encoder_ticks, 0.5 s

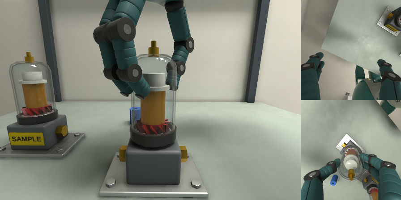R joints 132 68 -84 134 -68 80 162, 339 -112 124, 1 0 -100, -34 94 0, 46, tips 0 -32 145, 12 30 146, -12 32 147. L joints 120 88 -72 132 -65 92 -18, 361 222 153, 0 0 -100, 0 -100 0, 126, tips 0 75 145, 12 -74 147, -12 -74 147. Torso joints 406. Base. Head -24 12. Camera 184 -38 137, 89 -40 -21, -41 -91 0
3548,2825,1089,3568,1277,2960,3887,46,0,-32,145,12,30,146,-12,32,147,3417,3054,1233,3548,1304,3095,1840,126,0,75,145,12,-74,147,-12,-74,147,406,0,0,2048,1776,2185

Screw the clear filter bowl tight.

3526,2823,1116,3567,1274,2977,3641,59,0,-40,145,12,37,146,-12,39,147,3418,3054,1233,3548,1304,3095,1840,126,0,75,145,12,-74,147,-12,-74,147,405,0,0,2048,1776,2185
